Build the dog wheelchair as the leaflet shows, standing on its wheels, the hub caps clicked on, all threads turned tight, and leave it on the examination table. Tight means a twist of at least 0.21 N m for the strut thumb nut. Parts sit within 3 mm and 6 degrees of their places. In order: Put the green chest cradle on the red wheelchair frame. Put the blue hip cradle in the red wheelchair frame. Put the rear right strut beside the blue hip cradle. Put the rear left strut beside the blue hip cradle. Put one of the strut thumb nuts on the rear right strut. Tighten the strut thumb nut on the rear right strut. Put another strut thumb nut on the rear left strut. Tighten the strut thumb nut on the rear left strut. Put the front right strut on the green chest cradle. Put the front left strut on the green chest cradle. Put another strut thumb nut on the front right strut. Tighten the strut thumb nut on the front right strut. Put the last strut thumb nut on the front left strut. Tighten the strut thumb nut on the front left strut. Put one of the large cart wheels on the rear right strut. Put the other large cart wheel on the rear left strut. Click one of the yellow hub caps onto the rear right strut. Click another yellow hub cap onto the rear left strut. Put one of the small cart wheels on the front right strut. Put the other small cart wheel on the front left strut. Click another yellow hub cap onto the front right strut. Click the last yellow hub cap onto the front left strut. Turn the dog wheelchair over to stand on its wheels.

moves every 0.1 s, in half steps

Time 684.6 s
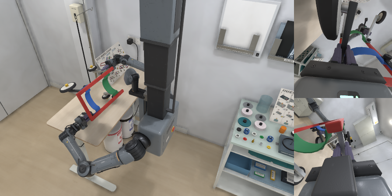C541 R402753624454499411464409520015e509766638 L384803551555498583465409521015e398809435

R461496507482502473500 L513466480484500471500
R461504505482502473500 L513468480484500471500
R461508505482502473500 L513470480484498471500
R463514505482502473500 L513472482486498472500
R465518503482502473500 L510476483486500472500
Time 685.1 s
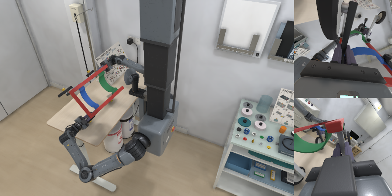C541 R392756625453497412440428534015e497766634 L388796544554497584441428535015e401814429

R469524504482502473500 L508478485486500472500
R471528504484502473500 L508480487486500474500
R473534504483502475500 L508484489486500474500
R475538505483502475500 L505486491485500476500
R477542503483502475500 L505490493486500474500
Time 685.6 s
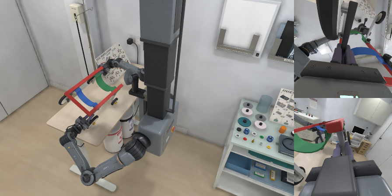C541 R385765626452496412424453544015e489769630 L390792540553496585424453545015e403817427

R479548503484502473500 L505492493486500474500
R482550501484502473500 L505494495486500474500
R486552502485502476500 L503496496487500476500
R488552502485502476500 L502496498487500476500
R488556502485502476500 L502496498487500476500
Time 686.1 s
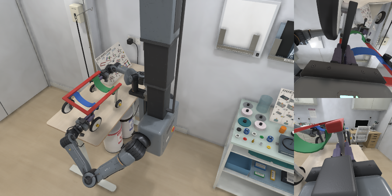C541 R382780627451495413415482549015e483774627 L392791538551495586415482550015e405820426

R490556501485502476500 L500498500487500476500
R494554501487502478500 L500498502489502478500
R496530501492502487500 L499496504494502487500
R496508501
hold
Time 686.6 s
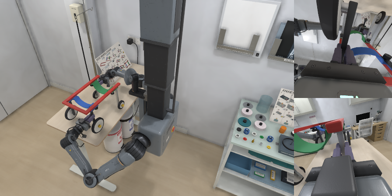C541 R381791627450495414414501550015e480779625 L392791537551496586414501551015e406821427

L499496504
hold
hold
R496502501 L499502504
R494510501 L499510504
R496514501 L499512504
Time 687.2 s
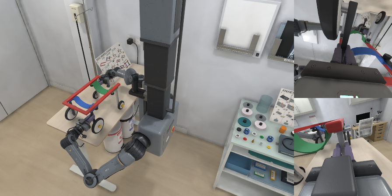C541 R381793627450495414413501550015e480780625 L392793537551496586414501551015e407822426

R496510501 L500510502
R496508501 L499506504
R496508501500502502525 L499508504502500502525
R496506501 L499506504
R496504501 L497504504
